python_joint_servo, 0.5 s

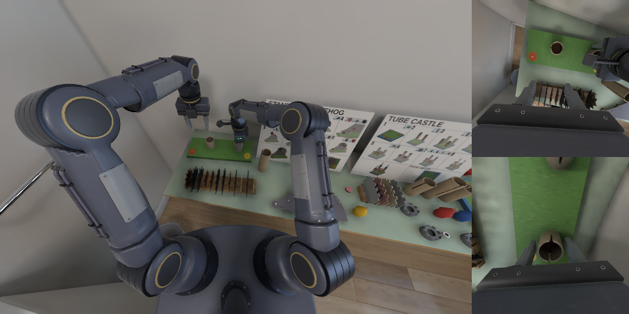R joints -18 62 4 64 -25 64 -61, 579 -13 48, 0 0 -100, 100 8 0, 58. L joints -17 32 -3 75 -18 78 18, 524 153 231, 0 0 -100, -1 -100 0, 58. Torso joints 480. Base. Head 0 54. Camera 46 0 683, 58 0 -82, 0 -100 0
right.servo_j([-0.313, 1.083, 0.078, 1.118, -0.444, 1.110, -1.067])
right.gripper.move(0.058)
left.servo_j([-0.301, 0.557, -0.061, 1.316, -0.317, 1.365, 0.322])
left.gripper.move(0.058)
torso.move(0.480)
base.move(0.000, 0.000, 0.000)
head.move(-0.002, 0.951)

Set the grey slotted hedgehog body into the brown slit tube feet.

right.servo_j([-0.348, 0.989, 0.097, 1.067, -0.421, 1.260, -1.083])
head.move(-0.003, 0.950)
